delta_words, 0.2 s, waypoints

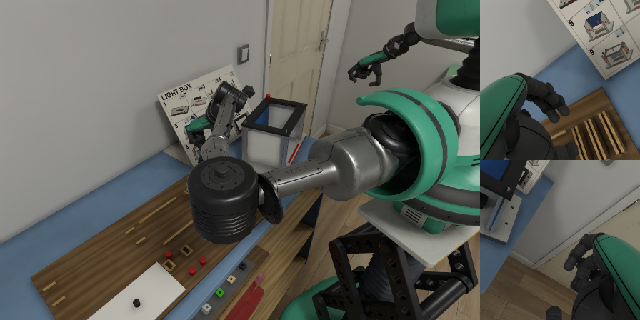R 464 413 1012, 0 100 0, -77 0 64, 30, tips 16 16 107, 16 78 108, 7 43 74, -10 40 66, -21 39 60. L -99 468 680, 0 100 1, 80 0 -60, 32, tips 15 -23 125, 24 -70 125, 6 -70 125, -10 -40 66, -22 -40 59. Base. Camera 1554, 0 60 80, 100 1 0

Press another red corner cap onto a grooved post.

R right 0 ccw 1 open 1t500500500i500500499m500500500r500500500l501500499 L left 18 down 17 near 41 ccw 4 open 1t500500500i500500500m500500500r500500499l500500500 B500499500
